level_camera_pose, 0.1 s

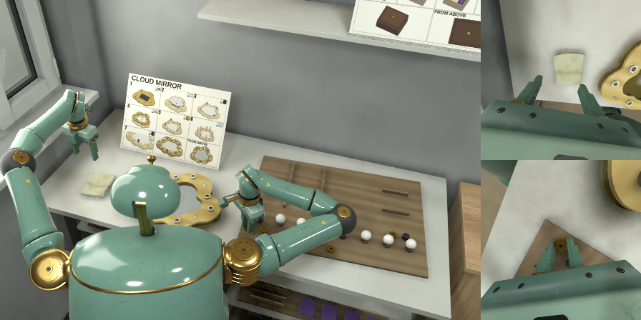R 48 1138 1007, 0 100 0, -53 0 85, 23. L -518 1022 1226, 1 100 0, 92 0 -40, 70. Base. Camera 1163, 1 65 76, 100 -2 0
R512785502500600500447500585023 L370756557501600500592500460070 B500500500

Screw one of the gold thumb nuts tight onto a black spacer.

R512784502500600500447500585000
